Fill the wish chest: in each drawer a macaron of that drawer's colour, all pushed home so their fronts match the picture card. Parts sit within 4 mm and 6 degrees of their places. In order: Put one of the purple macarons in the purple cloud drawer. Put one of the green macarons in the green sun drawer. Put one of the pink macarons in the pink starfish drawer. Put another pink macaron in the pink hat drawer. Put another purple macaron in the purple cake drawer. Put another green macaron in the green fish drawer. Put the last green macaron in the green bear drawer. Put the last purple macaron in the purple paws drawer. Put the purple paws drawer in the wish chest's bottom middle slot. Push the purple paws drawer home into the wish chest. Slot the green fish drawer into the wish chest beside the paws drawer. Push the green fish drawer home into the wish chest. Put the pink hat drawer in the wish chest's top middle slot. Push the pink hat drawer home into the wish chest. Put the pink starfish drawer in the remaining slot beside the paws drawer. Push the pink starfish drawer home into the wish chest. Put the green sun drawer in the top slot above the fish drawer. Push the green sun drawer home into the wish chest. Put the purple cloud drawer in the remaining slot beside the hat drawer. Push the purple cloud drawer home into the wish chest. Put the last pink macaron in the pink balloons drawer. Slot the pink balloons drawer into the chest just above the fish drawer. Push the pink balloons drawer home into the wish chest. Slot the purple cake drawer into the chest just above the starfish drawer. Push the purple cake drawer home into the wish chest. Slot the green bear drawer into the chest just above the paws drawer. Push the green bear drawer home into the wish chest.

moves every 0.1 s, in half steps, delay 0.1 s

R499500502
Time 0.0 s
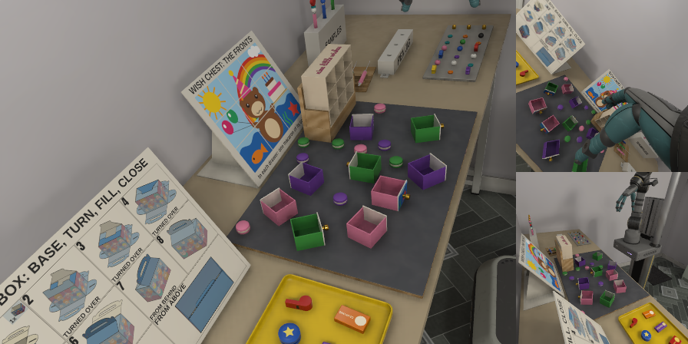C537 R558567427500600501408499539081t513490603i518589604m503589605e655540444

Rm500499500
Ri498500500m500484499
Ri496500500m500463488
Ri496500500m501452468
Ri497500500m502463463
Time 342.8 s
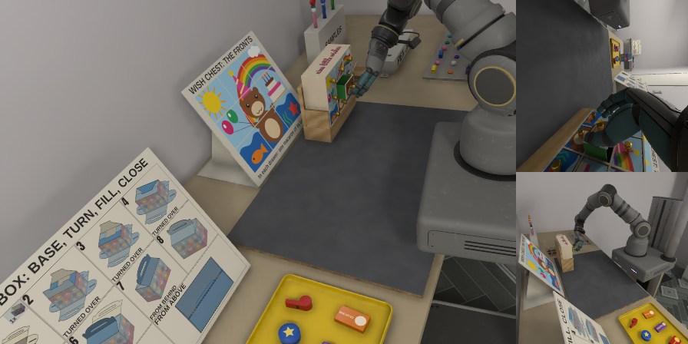C537 R536639501445582518468499405036t513514605i518563606m503562606e554554456

Rt500503500i500496500
Rt500501499m500498499
Rt500506499i500495499m500497499
Rt500501500i500498500m500499500
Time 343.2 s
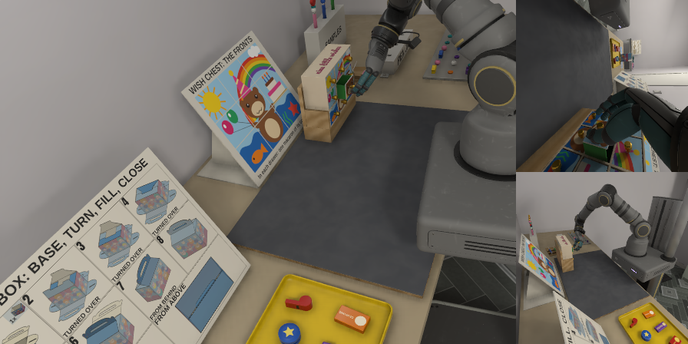C537 R536639501445582518468499405027t513519604i518558606m503558605e554554456

Rt500504499i500496499m500498500
Rt500499500i500501500m500501500
hold
Rm500501500
hold
Ri500501500
hold
R496500501
R492500502
R489498505
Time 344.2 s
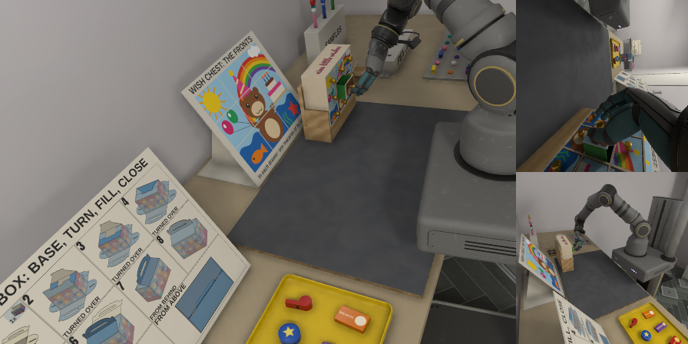C537 R536639501445582518468499405024t513521604i518558605m503558605e554554456

R487498506
R488498508
R486498508
R486498508
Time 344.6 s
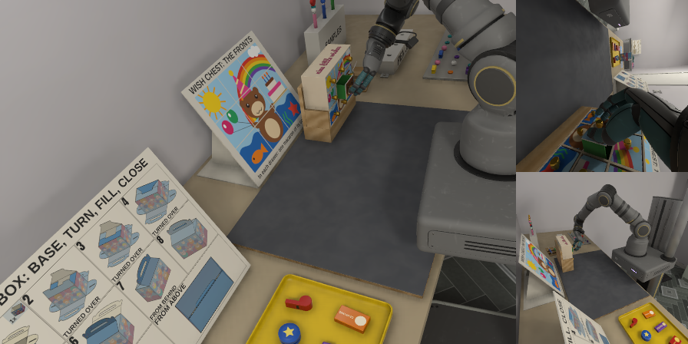C537 R535639502445582518468499405024t513521604i518558605m503558605e554555456

R485500506
R485500506502500499500
R485500506
R486500508
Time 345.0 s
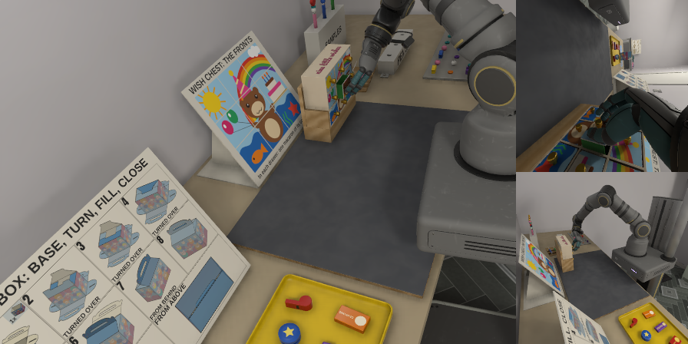C537 R532639503445582518468499405024t513521604i518558605m503558605e553555456

R488500508
R488500508
R488498508
R490498507
